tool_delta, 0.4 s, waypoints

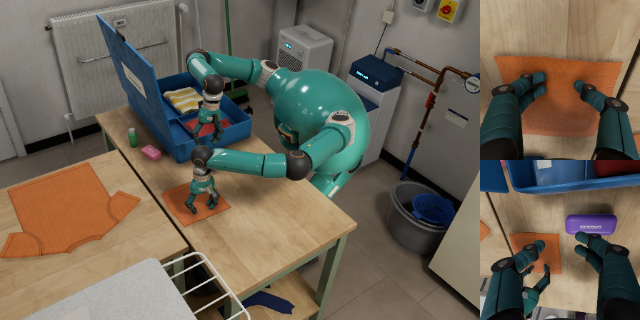R -87 980 1271, -12 99 -7, 83 14 53, 46, tips 0 -32 146, 12 31 147, -12 31 147. L -86 1106 1050, 0 100 0, -84 0 -54, 43, tips 0 30 145, 12 -29 147, -12 -30 146. Base. Camera 1925, 3 64 77, 100 -4 0

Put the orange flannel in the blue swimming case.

R466455534495499500495t500503500i500497499m500498499 L501500503500500500501t500500499i500500500m500499501 B500500500
